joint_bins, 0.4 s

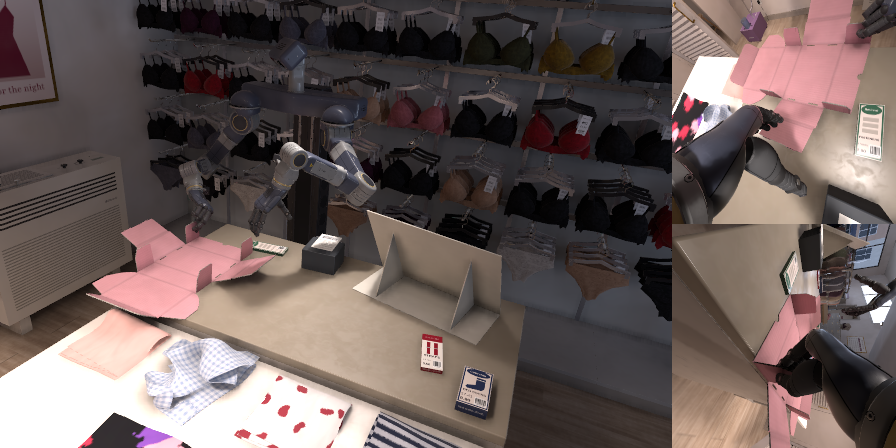R joints 77 40 -92 107 64 -55 -84, 484 -150 47, 64 0 -77, 0 100 0, 0, tips 13 38 124, 21 50 126, 2 51 123, -10 40 59, -21 40 54. L joints 39 72 -56 78 71 -97 -10, 540 212 183, -25 11 -96, -73 63 26, 96, tips 15 12 123, 21 -106 124, 4 -106 125, -12 -106 122, -28 -103 103. Torso joints 610. Base. Camera 1716 939 820, -84 -36 -41, -42 90 7

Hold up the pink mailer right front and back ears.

113 124 130 129 111 130 145 0 128 128 128 128 128 128 128 128 128 128 129 126 127 130 125 94 126 121 104 135 158 75 255 128 128 128 128 128 128 128 128 128 128 128 128 128 128 128 128 128 128 128
